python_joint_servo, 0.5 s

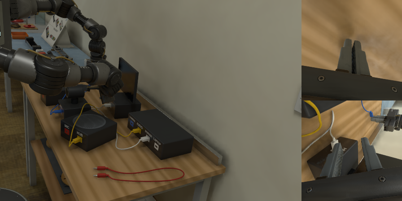R joints 73 0 -87 58 -47 33 119, 525 166 132, -32 81 -50, -37 38 85, 33. L joints 95 72 -123 92 -61 1 -14, 419 572 33, 0 0 -100, 83 -55 1, 3. Torso joints 730. Base. Camera 740 -1082 635, 1 93 -38, 99 4 12
right.servo_j([1.281, 0.002, -1.513, 1.014, -0.824, 0.580, 2.083])
right.gripper.move(0.033)
left.servo_j([1.651, 1.251, -2.144, 1.603, -1.069, 0.011, -0.237])
left.gripper.move(0.003)
torso.move(0.730)
base.move(0.000, 0.000, 0.000)

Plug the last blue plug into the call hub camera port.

right.servo_j([1.286, -0.005, -1.517, 1.002, -0.826, 0.590, 2.079])
left.servo_j([1.661, 1.216, -2.008, 1.874, -1.036, -0.042, -0.025])
left.gripper.move(0.000)
